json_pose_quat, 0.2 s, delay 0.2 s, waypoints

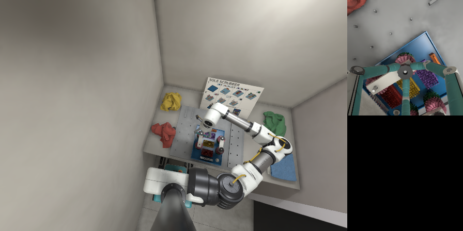R 370 -152 911, 0 0 -100, 37 -93 0, 24, tips 0 -18 199, 16 9 199, -16 12 199. Base. Camera 47 2 1909, 40 7 -92, 16 -99 0
{"arm": {"position": [0.370, -0.152, 0.911], "rotation": [0.001, -0.982, -0.190, -0.001], "gripper": 0.024, "thumb": [0.000, -0.018, 0.199], "index": [0.016, 0.009, 0.199], "middle": [-0.016, 0.012, 0.199]}, "base": [0.000, 0.000, 0.000]}

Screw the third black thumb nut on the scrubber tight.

{"arm": {"position": [0.368, -0.153, 0.911], "rotation": [0.002, -0.943, 0.331, -0.001], "gripper": 0.010, "thumb": [0.000, 0.005, 0.191], "index": [-0.010, -0.007, 0.188], "middle": [0.007, -0.008, 0.188]}}
